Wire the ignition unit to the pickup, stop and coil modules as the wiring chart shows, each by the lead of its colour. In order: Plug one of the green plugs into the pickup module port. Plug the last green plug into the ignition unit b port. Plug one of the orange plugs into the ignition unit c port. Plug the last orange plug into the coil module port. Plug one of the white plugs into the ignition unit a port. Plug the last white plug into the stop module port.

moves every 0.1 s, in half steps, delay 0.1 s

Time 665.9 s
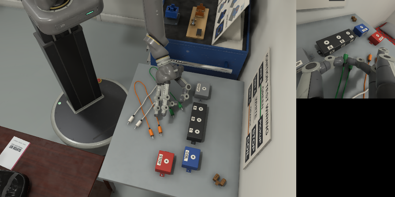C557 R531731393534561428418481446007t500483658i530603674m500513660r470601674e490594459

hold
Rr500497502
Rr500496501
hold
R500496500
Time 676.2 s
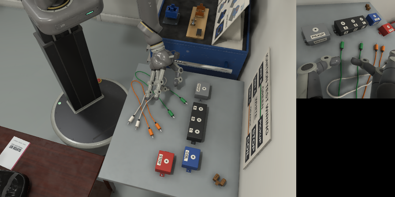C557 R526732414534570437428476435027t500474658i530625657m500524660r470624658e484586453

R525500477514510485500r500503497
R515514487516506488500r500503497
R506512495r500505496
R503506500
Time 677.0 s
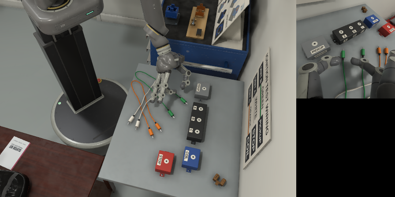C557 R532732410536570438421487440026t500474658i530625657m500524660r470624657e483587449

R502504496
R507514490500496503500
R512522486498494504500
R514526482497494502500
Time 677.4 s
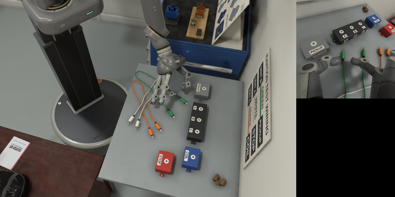C557 R533734408536571439422486439026t500474658i530625657m500524660r470625657e484589449

R514530485497496502500
R511530487498496501500
R507526492
R504518495
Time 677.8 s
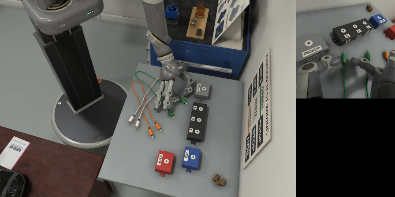C557 R536740405537570439425484436026t500474658i530625657m500524660r470625657e487595448

R499512498
R500508500
R500506500
hold
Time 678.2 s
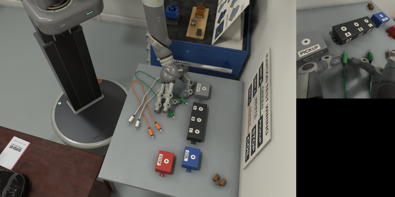C557 R536743405537570439425484436026t500475658i530625657m500524660r470625657e488598447

hold
Rt500504500m500495500
hold
Rt500504500m500495500
Rt500503500m500495500
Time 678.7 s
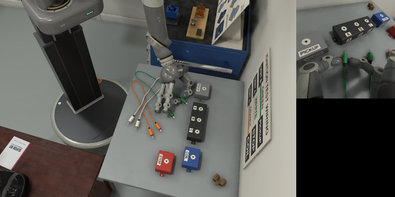C557 R536743405537570439425484436018t500478658i530625657m500519660r470625657e488598447

Rt500503500m500495500
Rt500503500m500495500
Rt500503500m500495500
R500500500498500501500t500504500m500495500
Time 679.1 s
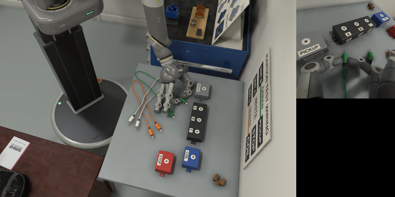C557 R536743405537570439425484436010t500481658i530625657m500514660r470625657e488598447

Rt500501500m500499500
Rt500504497i500498501m500491494r500498502
Rt500510493i500495504m500481487r500495505
Rt500512492i500493506m500479485r500493506
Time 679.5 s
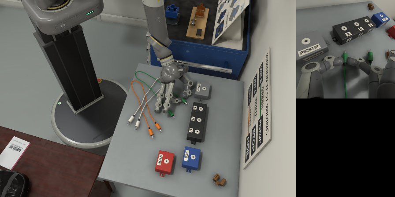C557 R536743405537570438425483436007t500482658i530623658m500513660r470624658e489598447

R500496500t500509495i500492506m500484490r500492507
R500490500t500508496i500492506m500486493r500492506
R500480500i500492506r500492506
R500472500i500492505r500492506
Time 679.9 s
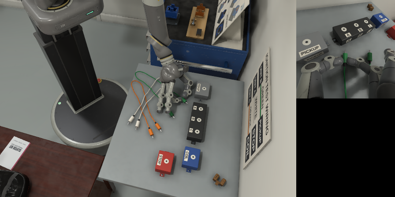C557 R536741405537570438425483436007t500482658i530614665m500513660r470614666e488597448

R500464500i500492505r500492505e483468497
R500458500i500492505r500495503
R502464499i500492505m500487492
R500482500i500492505r500496502
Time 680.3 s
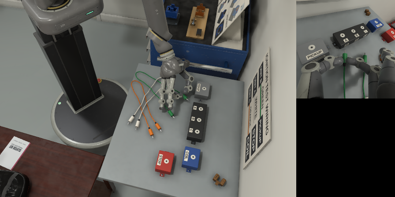C557 R536733405537570438425483436007t500482658i530605671m500512661r470606671e485591448

R500496500
Rr500495502
Ri500499500r500496502
R500488500502500499500r500495502
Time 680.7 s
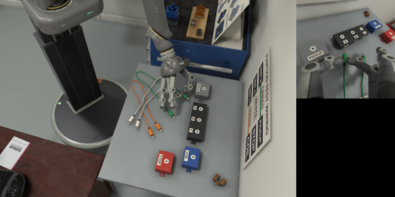C557 R536732405537570438425483436007t500482658i530598676m500512661r470601674e484589448

R501466502505500496500r500495502
R504444502514504492500i500498501
R508432504529510482500
R514430502541514475500t500510494i500497501m500484490r500499501
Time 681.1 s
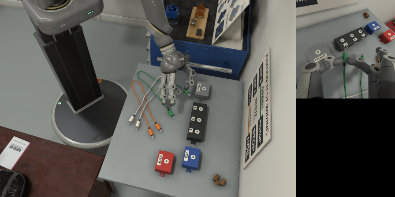C557 R537723406539572443423492437007t500482658i530597676m500512661r470596676e479582447

R517440503550516473500t500511493m500482488
R521452505554518473500t500514491m500478485
R522462506557520476500t500516490m500476483r500499500
R522470506559520479500t500517489m500474481
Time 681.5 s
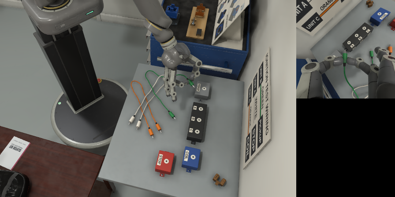C557 R541712407548581466417529453007t500482658i530594676m500512660r470595676e462570435

R524476505562522480500
R524482505563522484500
R525486507563520488500
R526492508564520493500
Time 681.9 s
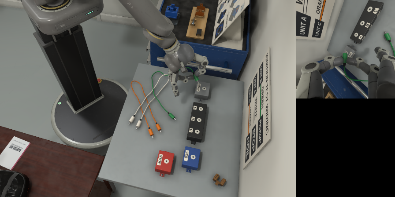C557 R546707410555583494417554487007t500482658i530594676m500512660r470595676e449571421

R526498508565520497500
R528502507566520502500
R526508506565520504500
R525514507565518507500
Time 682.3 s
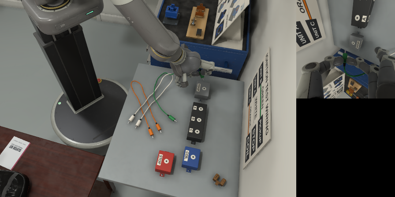C557 R552706412557578524418551527007t500482658i530594676m500512660r470595676e451576417

R523522508564518513500t500518489m500472481
R524530505563516518500
R523542508561512519500
R519550506553510518500t500519488m500471480e522612456
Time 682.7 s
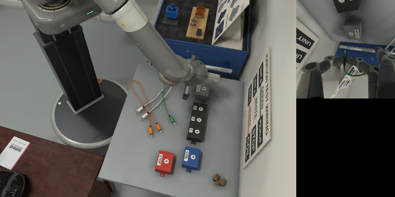C557 R558711415554567552420521556006t500482659i530594676m500512661r470594676e458591410

R512554503537508513500
R506546501519504506500
R504524502507502502500m500472480
R501506502t500516490i500498501m500476484r500497501
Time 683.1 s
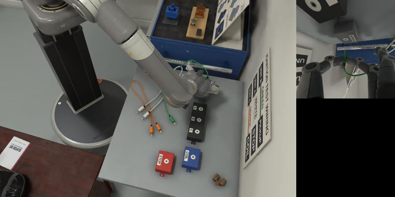C557 R560721416551557564421500562006t500482659i530594676m500512661r470594676e462611403

R498502501t500513493i500497501m500481489
Rt500511494i500498501m500484491r500498501
Rr500501500
Ri500501499
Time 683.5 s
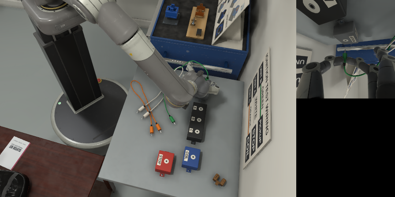C557 R560722416551558564422500562006t500482659i530592677m500512662r470592677e463612403

hold
hold
hold
hold
hold
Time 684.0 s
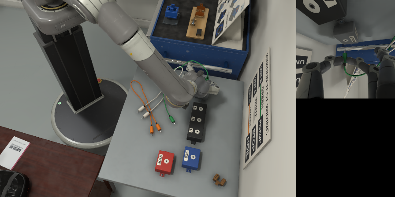C557 R560722416551558564422500562006t500482659i530593676m500512662r470593677e463612403

hold
hold
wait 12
R498508497500500503500
R496518495
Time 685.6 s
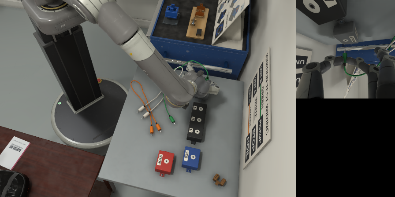C557 R560722416551558564422500562006t500482659i530593676m500512662r470593677e463612403

R496522495498500504500
R498522497
R499516498
R500516500
